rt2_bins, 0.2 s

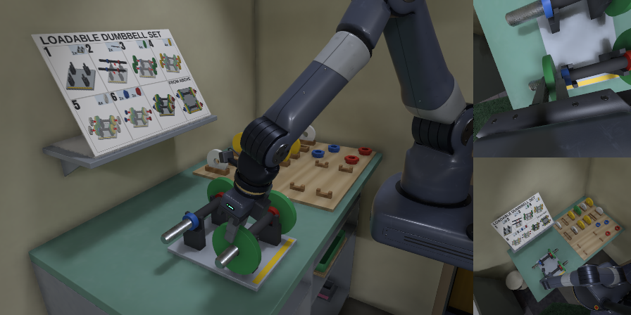R 370 398 121, 34 0 -94, 0 -100 -1, 15. Base. Camera 29 863 517, 53 -76 -37, -83 -56 -3

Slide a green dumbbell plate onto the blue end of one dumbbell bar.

0 128 124 129 128 128 128 255 128 128 128
